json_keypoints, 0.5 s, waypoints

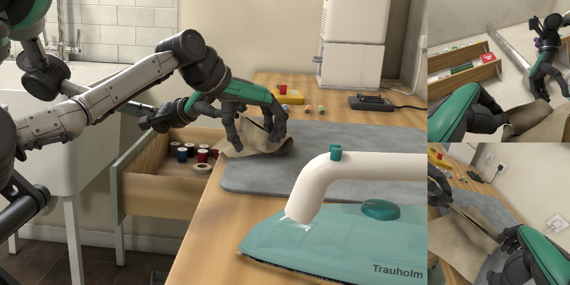R 567 92 221, 19 16 -97, 81 53 25, 48, tips 15 16 124, 25 81 126, 4 77 125, -13 78 122, -28 80 110. L 517 253 231, 86 -45 -22, -19 11 -98, 0, tips 21 -41 125, 17 -52 126, 5 -46 124, -13 -47 121, -28 -49 109. Camera 607 -720 471, -13 94 -31, 99 15 3
{"right": {"points": [543.3, 72.1, 336.7, 539.1, 73.9, 212.1, 594.3, 109.6, 229.2], "thumb": [14.6, 16.2, 124.2], "index": [25.4, 80.9, 125.8], "middle": [3.7, 77.2, 125.1], "ring": [-12.6, 78.2, 121.8], "little": [-27.6, 80.0, 109.5]}, "left": {"points": [413.4, 307.9, 257.5, 515.0, 254.5, 221.1, 518.9, 252.3, 240.6], "thumb": [21.1, -40.6, 124.9], "index": [16.8, -51.9, 125.6], "middle": [4.6, -45.8, 123.6], "ring": [-12.7, -46.8, 121.3], "little": [-27.6, -49.2, 109.1]}}

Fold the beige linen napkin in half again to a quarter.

{"right": {"points": [589.4, 81.2, 333.2, 559.3, 67.2, 213.6, 616.4, 94.8, 212.8], "thumb": [15.4, 15.6, 124.2], "index": [15.3, 72.2, 124.7], "middle": [3.7, 77.4, 125.2], "ring": [-12.6, 78.4, 121.8], "little": [-27.6, 80.1, 109.5]}, "left": {"points": [410.5, 313.7, 257.7, 512.3, 260.9, 220.9, 516.3, 258.7, 240.4], "thumb": [17.3, -62.7, 114.5], "index": [19.7, -35.7, 119.8], "middle": [4.7, -43.0, 122.0], "ring": [-12.6, -47.1, 121.6], "little": [-27.6, -49.8, 109.2]}}
